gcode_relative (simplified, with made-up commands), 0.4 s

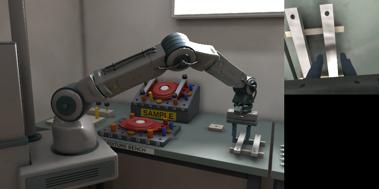R 683 -153 34, 1 0 -100, -61 79 -1, 38. Base. Camera -140 -925 455, 44 87 -22, 90 -45 0

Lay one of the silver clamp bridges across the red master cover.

G91 G1 X-0.2 Y0.4 Z2.0 A0.0 B0.0 C0.0 S0.0
